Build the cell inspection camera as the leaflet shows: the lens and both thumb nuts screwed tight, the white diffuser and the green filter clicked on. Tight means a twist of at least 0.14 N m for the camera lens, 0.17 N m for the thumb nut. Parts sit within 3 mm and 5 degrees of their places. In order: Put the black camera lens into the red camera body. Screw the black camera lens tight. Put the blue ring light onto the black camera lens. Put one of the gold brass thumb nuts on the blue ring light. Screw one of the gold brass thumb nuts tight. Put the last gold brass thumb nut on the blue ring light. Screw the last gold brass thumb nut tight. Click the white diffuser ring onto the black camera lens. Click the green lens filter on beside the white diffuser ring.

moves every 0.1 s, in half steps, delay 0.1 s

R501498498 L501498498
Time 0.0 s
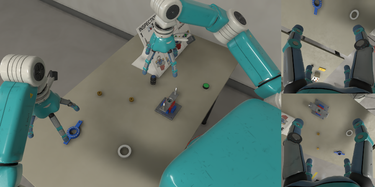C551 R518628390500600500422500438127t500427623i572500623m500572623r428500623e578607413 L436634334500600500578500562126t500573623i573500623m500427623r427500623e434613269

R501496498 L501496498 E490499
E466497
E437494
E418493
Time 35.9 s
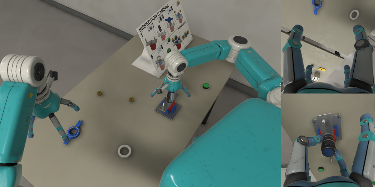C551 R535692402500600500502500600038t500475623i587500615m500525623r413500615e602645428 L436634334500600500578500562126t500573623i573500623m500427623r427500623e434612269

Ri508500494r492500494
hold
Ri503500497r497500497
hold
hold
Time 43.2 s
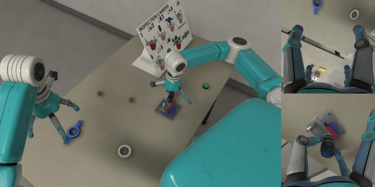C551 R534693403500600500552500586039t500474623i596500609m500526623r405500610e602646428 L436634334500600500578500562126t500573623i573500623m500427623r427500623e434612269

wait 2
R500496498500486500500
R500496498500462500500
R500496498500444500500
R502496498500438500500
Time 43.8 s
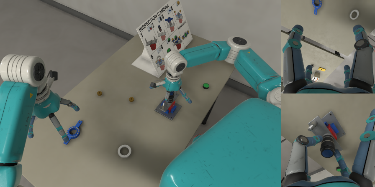C551 R534693403500600500535500594039t500474623i596500609m500526623r405500610e601646428 L436634334500600500578500562126t500573623i573500623m500427623r427500623e434612269

R502496498500438500500
R502496498500438500500
R500496498500438500500
R500496498500438500500
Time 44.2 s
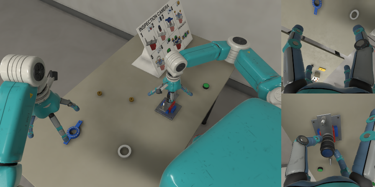C551 R534693403500600500489500599039t500474623i596500609m500526623r405500610e601646428 L436634334500600500578500562126t500573623i573500623m500427623r427500623e434612269

R500496498500438500500
R502496498500438500500
R502498498500438500500
R502498500500438502500
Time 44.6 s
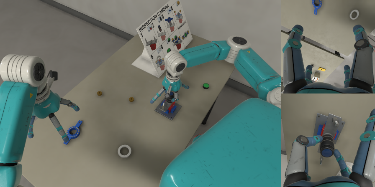C551 R534693403501600500446500584039t500474623i596500609m500526623r405500610e601646428 L436634334500600500578500562126t500573623i573500623m500427623r427500623e434612269

R500496500500438502500
R500496498502438500500
R500496498502438500500
R500496498500438500500
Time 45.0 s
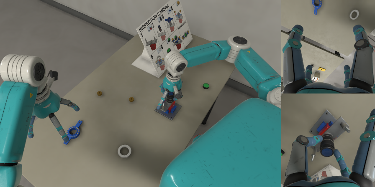C551 R534693403500600501414500551039t500474623i596500609m500526623r405500610e602645428 L436634334500600500578500562126t500573623i573500623m500427623r427500623e434612269

R502496498500438500500
R502496498500438500500
R500496498500438500500
R500496500500438500500
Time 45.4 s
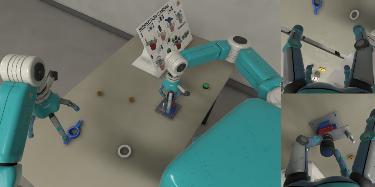C551 R534693403500600500400500507039t500474623i596500609m500526623r405500610e602645428 L436634334500600500578500562126t500573623i573500623m500427623r427500623e434612269

R500496500500438500500
R502496498500438500500
R502498498502438500500
R502498498502438500500
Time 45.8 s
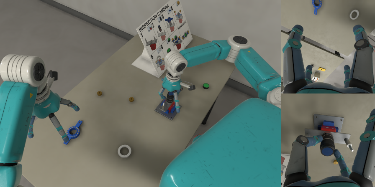C551 R534693403500600500408500461039t500474623i596500609m500526623r405500610e602645428 L436634334500600500578500562126t500573623i573500623m500427623r427500623e434612269

R500496498500438500500
R500496498500438500500
R500496500500438500500
R502496500500452500500
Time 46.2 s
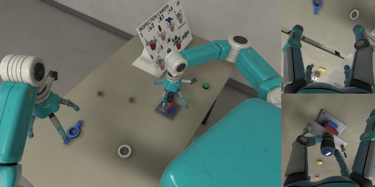C551 R534693403499600500435500424039t500474623i596500609m500526623r405500610e602645428 L436634334500600500578500562126t500573623i573500623m500427623r427500623e434612269

R502496498500476500500
hold
R500496498
hold
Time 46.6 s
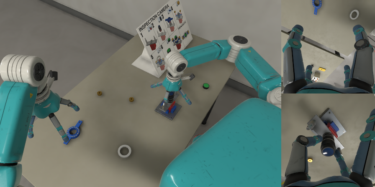C551 R534693403500600500448500414039t500474623i596500609m500526623r405500610e602645428 L436634334500600500578500562126t500573623i573500623m500427623r427500623e434612269

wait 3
Rt500504500m500495500
hold
Rt500504500
Rm500495500
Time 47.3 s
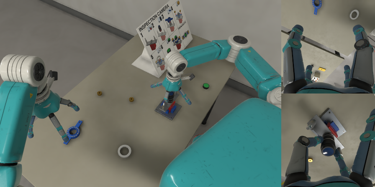C551 R534693403500600500448500415032t500477623i596500609m500522623r405500610e602645428 L436634334500600500578500562126t500573623i573500623m500427623r427500623e434612269

Rt500499500m500495500
Rt500499500m500495500r499500499
Rt500501500m500499500
Rt500506498m500493497
Rt500511496i497500503m500487493r502500502
Rt500513494i494500505m500483491r505500504
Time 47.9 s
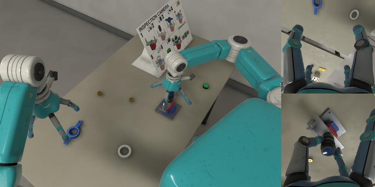C551 R534693403500600500448500415028t500478623i596500609m500519623r406500610e602645428 L436634334500600500578500562126t500573623i573500623m500427623r427500623e434612269

Rt500512495i494500505m500484492r506500505
Ri494500504m500484492r506500505
Ri495500504r505500504
Ri494500504r504500503
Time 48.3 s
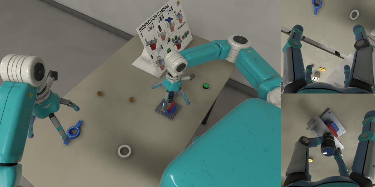C551 R534693403500600500448500415027t500479623i588500615m500518623r412500616e602645428 L436634334500600500578500562126t500573623i573500623m500427623r427500623e434612269

Ri494500504
hold
Ri496500502r501500501
hold
Ri497500502
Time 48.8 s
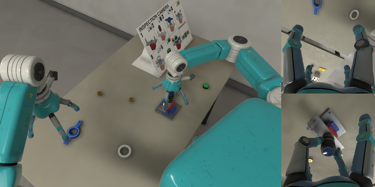C551 R534693403500600500448500415027t500479623i581500619m500518623r415500618e602645428 L436634334500600500578500562126t500573623i573500623m500427623r427500623e434612269

Ri496500502
hold
Ri499500501
Ri499500500
hold
Ri501500499
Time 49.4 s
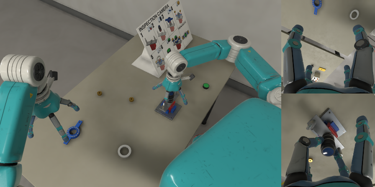C551 R534693403500600500448500415027t500479623i577500621m500518623r415500618e602645428 L436634334500600500578500562126t500573623i573500623m500427623r427500623e434612269

Ri499500500
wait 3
R502496498500518500500
R502496498500550500500
R500496498500572500500
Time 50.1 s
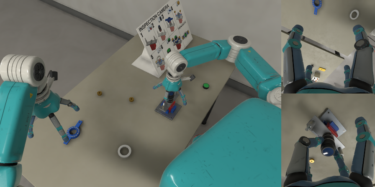C551 R534693403500600500435500424027t500479623i576500621m500518623r415500618e602645428 L436634334500600500578500562126t500573623i573500623m500427623r427500623e434612269

R500496498500580500500
R502496498500580500500
R502496498500580500500
R500496498500580500500
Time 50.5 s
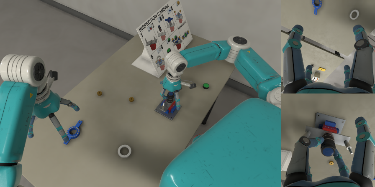C551 R534693403500600500403500474027t500479623i576500621m500518623r415500618e602646428 L436634334500600500578500562126t500573623i573500623m500427623r427500623e434612269

R500496498500580500500
R500496498500580500500
R502496498500580500500
R502496498500582500500
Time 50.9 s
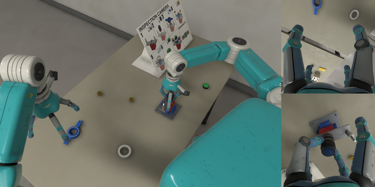C551 R534693403500600500405500533027t500479623i576500621m500518623r415500618e601647428 L436634334500600500578500562126t500573623i573500623m500427623r427500623e434612269

R502496498500582500500
R502496498500580500500
R500496498500580500500
R500496498500580502500
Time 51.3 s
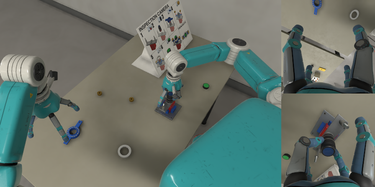C551 R534693403501600500441500580027t500479623i576500621m500518623r415500618e601648428 L436634334500600500578500562126t500573623i573500623m500427623r427500623e434612269

R502496498500580502500
R502496498500580500500
R500496498500580498500
R500496498500580500500
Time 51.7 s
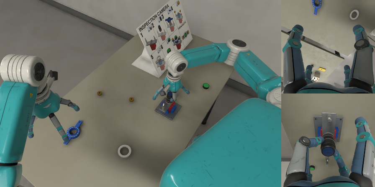C551 R535693403501600500496500600027t500479623i576500621m500518623r415500618e601649428 L436634334500600500578500562126t500573623i573500623m500427623r427500623e434612269

R500496498500580500500
R502498498500582500500
R500498498500564500500
R500496498500532500500
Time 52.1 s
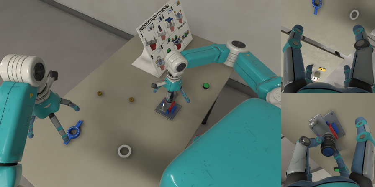C551 R535693403500600500549500587027t500479623i576500621m500518623r415500618e602651428 L436634334500600500578500562126t500573623i573500623m500427623r427500623e434612269

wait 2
R500498498500500500500t500509497i499500500m500488495
Rt500503499m500496499
Rt500499500i501500500m500501500
Rt500498500i501500500m500502500
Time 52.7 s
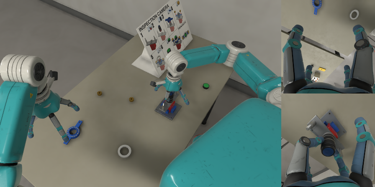C551 R535693403500600500553500585028t500479623i575500622m500520623r415500618e601651428 L436634334500600500578500562126t500573623i573500623m500427623r427500623e434612269

Rt500496500m500502500
Rt500495500m500503500
Rt500498500
Rm500502499
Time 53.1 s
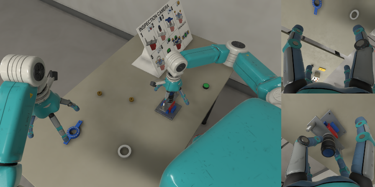C551 R535693403500600500553500585036t500474623i577500621m500523623r415500618e601651428 L436634334500600500578500562126t500573623i573500623m500427623r427500623e434612269

Ri504500498m500503500r497500498
Ri512500493r494500496
Rt500499500r492500494
Ri511500493r493500494
Ri510500493m500501500r494500495
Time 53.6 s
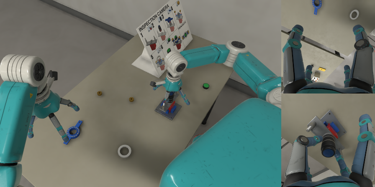C551 R535693403500600500553500585039t500474623i586500616m500526623r410500614e601651428 L436634334500600500578500562126t500573623i573500623m500427623r427500623e434612269

Ri508500494r495500495
Rr494500495
Ri502500498r497500497
Ri501500499r497500497
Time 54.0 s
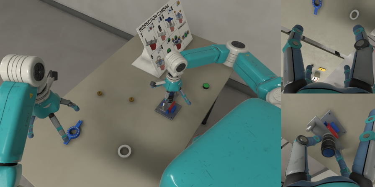C551 R535693403500600500553500585040t500473623i595500610m500526623r406500611e601651428 L436634334500600500578500562126t500573623i573500623m500427623r427500623e434612269

Ri502500498r498500498
hold
hold
R502496500500486500500
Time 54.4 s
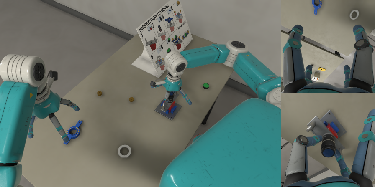C551 R535693403500600500553500585040t500473623i594500610m500526623r404500608e601651428 L436634334500600500578500562126t500573623i573500623m500427623r427500623e434612269

R502496500500462500500
R500496498500444500500
R500496498500438500500
R500496498500438500500
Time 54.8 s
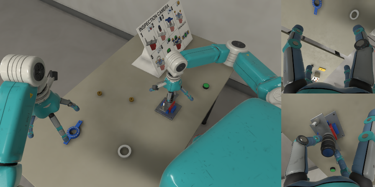C551 R535693403501600500519500598040t500473623i594500610m500526623r404500608e601650428 L436634334500600500578500562126t500573623i573500623m500427623r427500623e434612269

R500496498500438500500
R500496498500438500500
R500496498500438500500
R500496498500438500500
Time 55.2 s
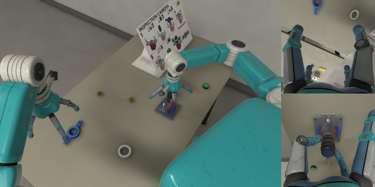C551 R534693403501600500473500596040t500473623i594500610m500526623r404500608e601650428 L436634334500600500578500562126t500573623i573500623m500427623r427500623e434612269

R500496498500438502500
R500496498500438502500
R502496498500438500500
R502496500502438500500
